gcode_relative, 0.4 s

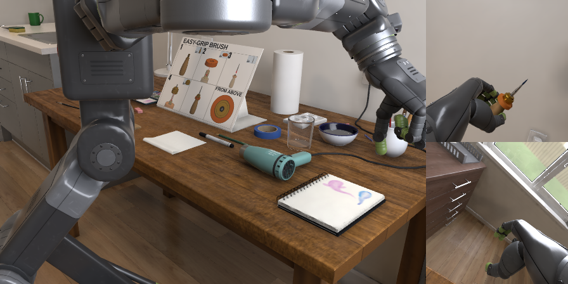R 419 -420 246, 0 0 -100, 57 -82 0, 59, tips 15 10 124, 24 84 125, 6 84 125, -10 40 66, -21 39 59. L 330 787 379, 34 81 -47, -80 0 -59, 23, tips 15 -26 124, 21 -62 125, 4 -65 125, -12 -65 121, -27 -60 109. Base. Camera 43 -890 476, 17 91 -37, 98 -18 0

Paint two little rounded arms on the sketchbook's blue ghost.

T1 G91 G1 X0.5 Y-0.1 Z-0.2 A0.0 B0.0 C0.0 S59.7
T2 G91 G1 X85.3 Y-91.3 Z11.8 A-1.1 B-4.1 C-8.0 S7.8
